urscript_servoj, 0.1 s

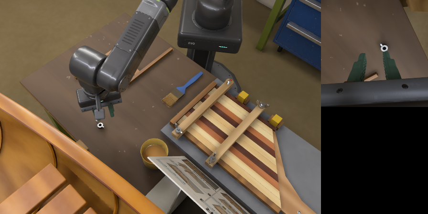R joints 23 54 56 0 71 -48, 624 -308 91, 0 1 -100, 42 -91 -1, 30. Torso joints 447. Base. Camera 1040 -97 846, -52 -6 -85, -14 99 2
servoj([0.3986, 0.9339, 0.9781, 0.0045, 1.2335, -0.8386])
rq_move(186)
set_torso([0.447])
set_base([0.000, 0.000, 0.0000])

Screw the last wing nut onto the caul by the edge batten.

servoj([0.4139, 0.9632, 0.9688, -0.0057, 1.2126, -1.1645])
set_base([0.000, 0.000, -0.0001])
